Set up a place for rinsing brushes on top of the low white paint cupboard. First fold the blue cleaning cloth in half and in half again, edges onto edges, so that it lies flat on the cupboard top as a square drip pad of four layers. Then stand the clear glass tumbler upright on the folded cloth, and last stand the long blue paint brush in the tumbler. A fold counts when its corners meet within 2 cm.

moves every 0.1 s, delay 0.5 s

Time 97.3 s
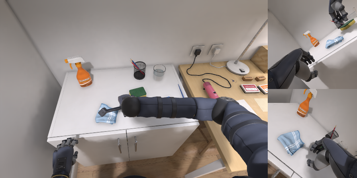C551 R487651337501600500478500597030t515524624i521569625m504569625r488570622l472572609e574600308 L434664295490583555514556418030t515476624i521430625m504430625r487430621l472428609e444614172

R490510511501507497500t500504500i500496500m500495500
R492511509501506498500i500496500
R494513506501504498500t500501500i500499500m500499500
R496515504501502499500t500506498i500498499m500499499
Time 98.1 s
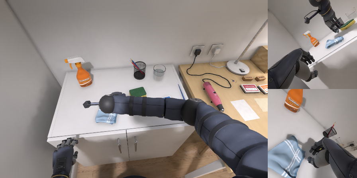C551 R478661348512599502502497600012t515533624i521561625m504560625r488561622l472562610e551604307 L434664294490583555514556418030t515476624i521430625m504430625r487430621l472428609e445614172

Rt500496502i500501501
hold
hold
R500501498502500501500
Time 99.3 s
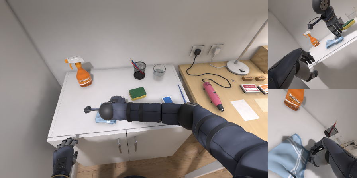C551 R477668348510599508503492600010t515534625i521559626m504559625r488561622l472562610e550606305 L434664294490583555514556418030t515476624i521430625m504430625r487430621l472428609e445614172

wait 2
R500501500
hold
R501502500
hold
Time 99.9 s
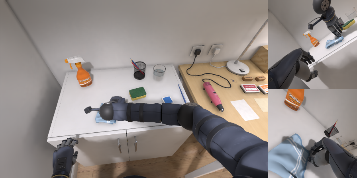C551 R477668348510599508503492600010t515534625i521559626m504559625r488561622l472562609e550607305 L434664294490583555514556418030t515476624i521430625m504430625r487430621l472428609e445614172

R500502501501503500500t500504499i500498499r500493500l500494500
R500502502501507500500t500508498i500496499m500499500
R499501502500510500500t501512496i500494498m500498499
R499501502500511500500
R499501501500509500500t501506498m500498499
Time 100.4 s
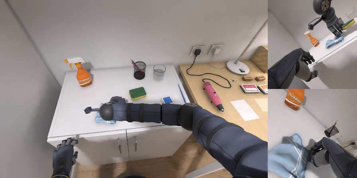C551 R477669348510599508503492600010t515535625i521559626m504559625r488561622l472562610e550607305 L434664294490583555514556418030t515476624i521430625m504430625r487430621l472428609e445614172

R500501500
hold
Ri499497499l500499500
hold
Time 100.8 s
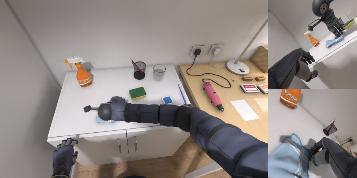C551 R477669349511599507515491599000t516544622i521555624m504558624r488554622l472556610e545608303 L434664294490583555514556418030t515476624i521430625m504430625r487430621l472428609e445614172

R500501500
hold
R500498500
R501492500
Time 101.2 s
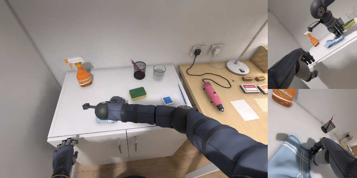C551 R477669349511599507520491598000t515545622i521555624m504557624r488554622l472556609e544608303 L434664295490583555514556418030t515476624i521430625m504430625r487430621l472428609e445614172

R503486501t501502499
R506483501t500498501i500499500m500500501r500502500l500502500
R512482499499497500500t500492502i501503501m500502501r500505500l500505500
R518482495498493502500t500490502m500502501r500505500l500506500
R523483493497488504500i500503501m500502501r500504500
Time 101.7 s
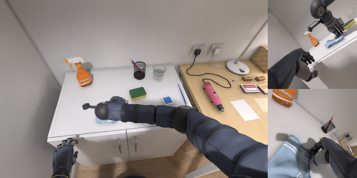C551 R477668349511599507520491598000t515545622i520555624m504557624r488554622l472555609e545608303 L434664294490583555514556418030t515476624i521430625m504430625r487430621l472428609e445614172

R526484490496485505500t500496501e550491505
R526486489496484505500i500501500m500501500
R522488490496485504500
R515492493497490503500
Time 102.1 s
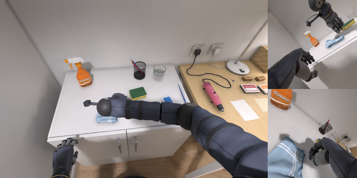C551 R482660348510599506515493599004t515538623i521557625m504558625r488558622l472560609e553606306 L434664294490583555514556418030t515476624i521430625m504430625r487430621l472428609e445614172

R507496497498495501500
R501499499499499500500
hold
hold
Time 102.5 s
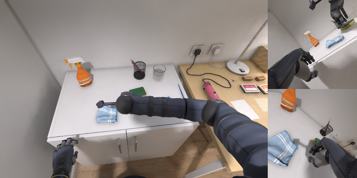C551 R492654344502600502493499600010t515534624i521559625m504559625r488560622l472562609e574602306 L434664294490583555514556418030t515476624i521430625m504430625r487430621l472428609e444614172

R490504493500502500500t500498500i500502500m500502500r500502500l501502500
R480508485500503500500t500496500i500504500m500504500r500504500l501504500
R473511480500504500500t500496500i500504500m500504500r500504500l500504500
R471512479500505500500t500496500i500504500m500503500r500503500l500503500e469513496
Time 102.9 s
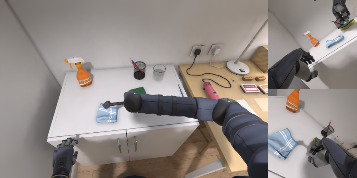C551 R494653343501600500489500599010t515534624i521559625m504559625r488560622l472562609e577601306 L434664294490583555514556418030t515476624i521430625m504430625r487430621l472428609e445614172

R474512481500505500500t500497500i500503500m500503500r500503500l500503500e471510496
R479510485500504500500
R486512490
R492515494500501501500
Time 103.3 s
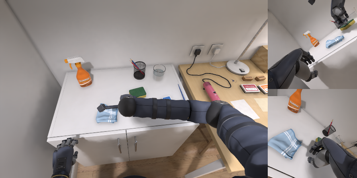C551 R486656338500600500493500600017t515531624i521562625m504563625r488563622l473565610e569605305 L434664294490583555514556418030t515476624i521430625m504430625r487430621l472428609e445614172

R495516497
R497514499500500500500t500502500i500497500m500497500r500497500l500497500
R499509501t501505499i500498500m500499500
Rt500504500i500498500m500497500r500497500l500497500
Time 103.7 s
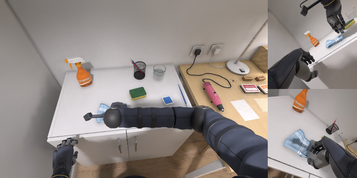C551 R477661331500600500498500600022t515528624i521565625m504566625r488566622l473568610e559609303 L434664294490583555514556418030t515476624i521430625m504430625r487430621l472428609e445614172

R500500502t500502500m500499500r500495500l500495500
R500499502t500505498i500497499m500498499
R500499502t500504500i500496500m500495500r500496500l500496500
R500500502r500495500l500494500
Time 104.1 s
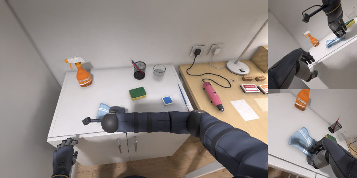C551 R476667330500600500499500600019t515530624i521563625m504564625r488564622l473566610e557612301 L434664294490583555514556418030t515476624i521430625m504430625r487430621l472428609e445614172

R500500502i500497500m500496500r500495500l500494500
R500500502t500503500i500496500m500495500r500494500l500494500
Rt500504500i500496500m500495500r500494500l500494500
Rt500504500i500496500m500495500r500494500l500494500
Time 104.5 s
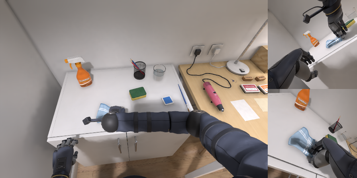C551 R476667331500600500499500600011t515536623i521561625m504561625r488559622l472561610e557611301 L434664294490583555514556418030t515476624i521430625m504430625r487430621l472428609e445614172

Rt500504500i500495500m500495500r500495500
Rt500504500i500495500m500495500
Rt500505500i500494500m500495500
Rt500507500i500493499m500495500
